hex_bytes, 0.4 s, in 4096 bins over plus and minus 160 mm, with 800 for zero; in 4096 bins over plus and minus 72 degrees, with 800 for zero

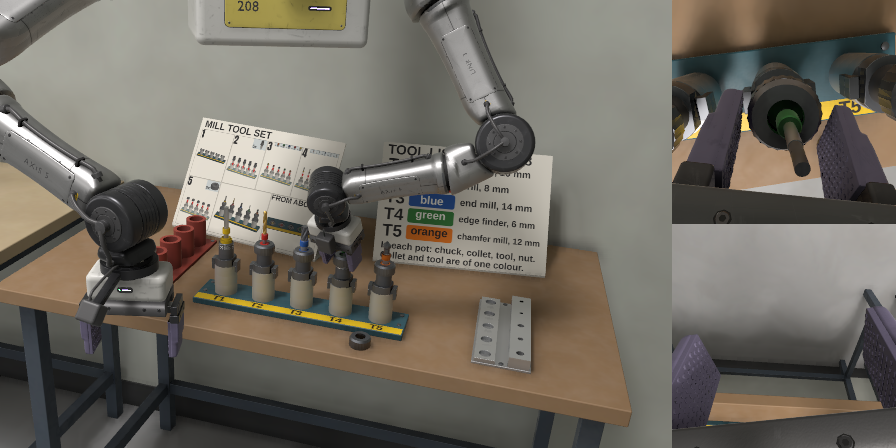R -230 496 781, 0 100 0, -100 0 -2, 94. L 48 594 1279, 22 91 34, 86 -1 -52, 50. Base. Camera 736, 2 38 93, 100 -6 0

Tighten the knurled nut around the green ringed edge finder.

80080080080080080000081B86480A9E87FC3B3A26800800800
